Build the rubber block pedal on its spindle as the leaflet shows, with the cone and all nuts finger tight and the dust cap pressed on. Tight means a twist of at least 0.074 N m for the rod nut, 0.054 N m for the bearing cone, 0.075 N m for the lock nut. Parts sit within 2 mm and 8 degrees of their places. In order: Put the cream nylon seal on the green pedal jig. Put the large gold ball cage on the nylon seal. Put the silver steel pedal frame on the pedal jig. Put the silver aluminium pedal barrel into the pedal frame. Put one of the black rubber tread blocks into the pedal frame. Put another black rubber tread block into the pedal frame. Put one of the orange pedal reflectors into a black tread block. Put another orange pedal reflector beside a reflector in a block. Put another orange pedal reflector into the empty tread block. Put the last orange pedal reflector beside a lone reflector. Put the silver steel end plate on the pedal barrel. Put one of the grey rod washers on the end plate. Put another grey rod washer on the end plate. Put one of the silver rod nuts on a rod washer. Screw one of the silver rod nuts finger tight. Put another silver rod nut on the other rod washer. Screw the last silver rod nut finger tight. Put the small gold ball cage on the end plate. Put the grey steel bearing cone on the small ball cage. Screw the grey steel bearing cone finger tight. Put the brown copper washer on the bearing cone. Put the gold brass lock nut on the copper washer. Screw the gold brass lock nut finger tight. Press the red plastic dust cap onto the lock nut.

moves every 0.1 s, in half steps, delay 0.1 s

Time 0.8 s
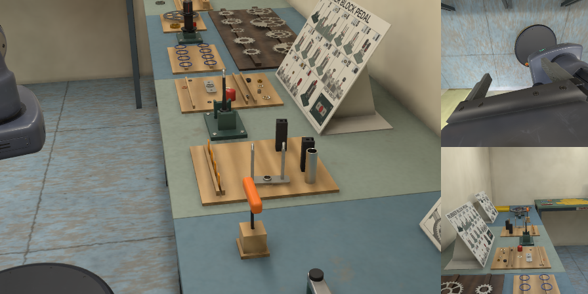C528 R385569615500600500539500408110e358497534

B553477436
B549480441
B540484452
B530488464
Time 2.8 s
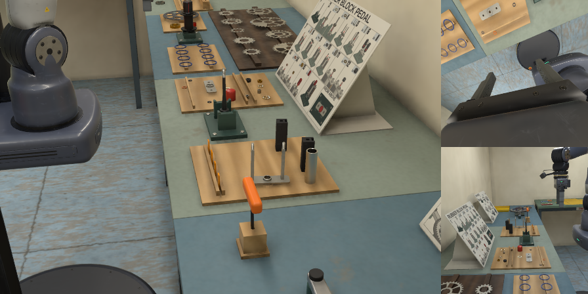C528 R453584600499600500506500400085e399496540

R554536495500508500496
R544530497
R536524500501504497500
R526518499501504497500
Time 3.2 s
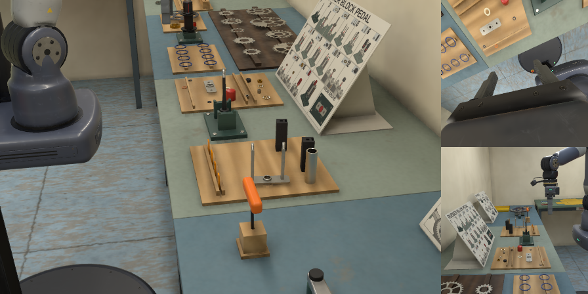C528 R465591600499600500501500400081e408498547

R517512496500504500500
hold
R501500497500500500503
hold
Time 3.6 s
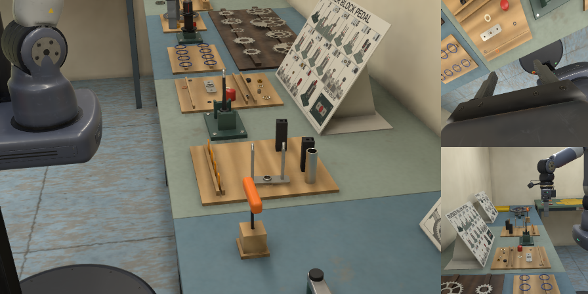C528 R468594600499600500498500400081e411498550

R499500498500500500496
hold
hold
hold
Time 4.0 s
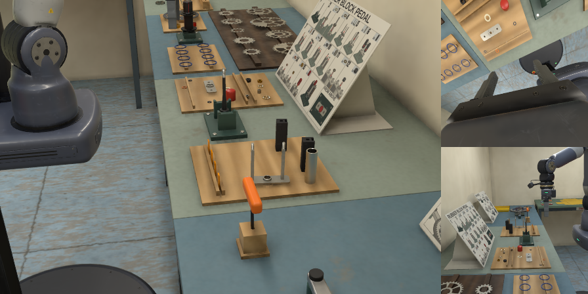C528 R468594600499600500499500400080e411498550

hold
hold
R499498496
hold
R499498498
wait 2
R507506500500506500503
R514514503500512500493
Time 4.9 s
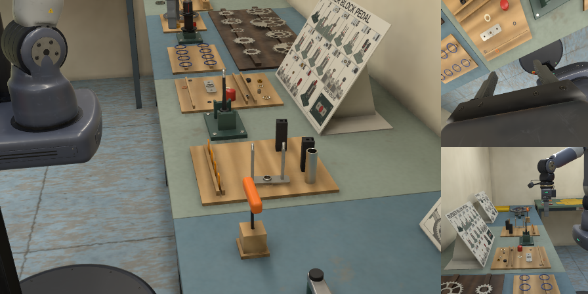C528 R468594600499600500498500400080e411498549

R521522505502520499500
R527526508502524499487
R533530509500528500500
R537532512500532500495
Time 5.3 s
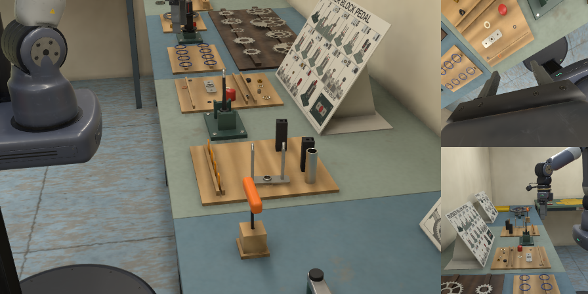C528 R472598601500600500485500401068e415500553

R539532512500532500500
R542532513499532498495
R542532513501532497500
R538532510502532499495
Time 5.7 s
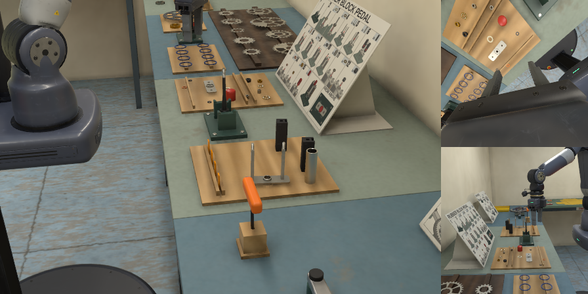C528 R481606604500600500461499408058e424504559

R534528508500530500500
R532526508500528500500
R526524509502524499500
R520520508502518499496
